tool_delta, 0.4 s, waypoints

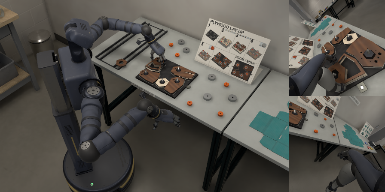R 55 1196 946, 0 100 0, 95 0 31, 96, tips 15 -12 123, 21 106 124, 4 106 125, -13 107 122, -28 104 102. L 33 1301 1579, -1 100 -1, -77 0 64, 73, tips 15 -4 125, 24 -92 126, 7 -92 125, -10 -43 56, -22 -42 51. Base. Camera 1351, -3 72 69, 100 4 0

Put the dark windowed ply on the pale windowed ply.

R500499500500500500500t500500500 L499501515500500500485t502470497i500515500m500516498r500500500l500500500 B500500500
